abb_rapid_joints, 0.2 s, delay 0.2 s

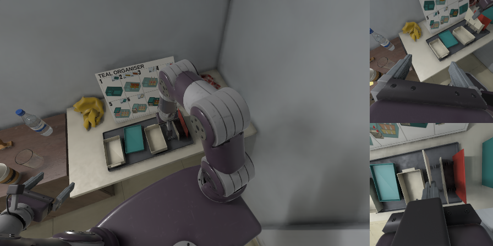R joints -1 27 66 71 66 -4 -56, 470 -194 122, 31 -5 -95, -17 -99 0, 2. L joints 54 12 38 128 92 51 -18, 335 274 304, 66 -42 -63, -69 -67 -27, 94. Torso joints 880. Base. Head -30 59. Camera 1 -32 920, 44 -26 -86, -50 -87 0
T_ROB_R: MoveAbsJ [-0.9,26.7,65.8,70.8,65.6,-3.5,-55.7], vmax, fine, tool0;
T_ROB_R: g_MoveTo 1.9;
T_ROB_L: MoveAbsJ [54.5,11.8,38.2,128.4,91.5,51.2,-18.4], vmax, fine, tool0;
T_ROB_L: g_MoveTo 94.0;
Set_torso [880.0];
Set_base [0.0,0.0,0.0];
Set_head [-30.0,59.0];

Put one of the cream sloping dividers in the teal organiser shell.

T_ROB_R: MoveAbsJ [13.0,18.6,61.2,80.8,58.0,0.0,-61.3], vmax, fine, tool0;
T_ROB_R: g_MoveTo 0.2;
T_ROB_L: MoveAbsJ [54.4,11.8,38.1,128.4,91.6,51.1,-18.3], vmax, fine, tool0;
Set_base [-0.1,0.1,0.0];
